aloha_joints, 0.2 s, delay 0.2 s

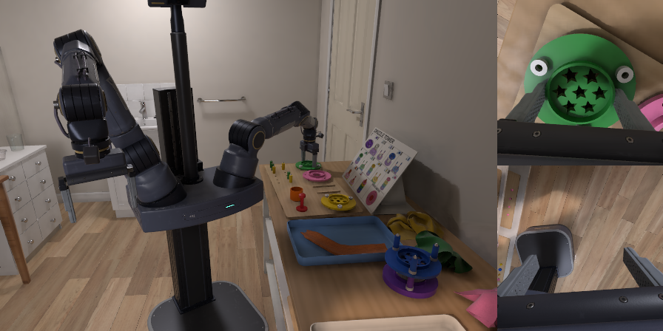R joints 3 9 -8 95 -19 73 -5, 409 -344 1099, 0 0 -100, 0 -100 0, 110. L joints 110 66 -30 32 40 70 -39, -227 753 800, 0 0 -100, 100 -2 0, 85. Torso joints 549. Base. Camera 1100 -377 1410, -82 46 -34, 50 87 -3
[1.924, 1.151, -0.525, 0.551, 0.690, 1.223, -0.686, 0.77, 0.048, 0.155, -0.134, 1.664, -0.338, 1.277, -0.089, 1.00, 0.549, 0.000, 0.000, 0.000]

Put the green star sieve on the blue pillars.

[1.923, 1.063, -0.529, 0.596, 0.672, 1.272, -0.698, 0.69, 0.049, 0.155, -0.134, 1.664, -0.337, 1.277, -0.090, 1.00, 0.549, 0.000, 0.000, 0.000]
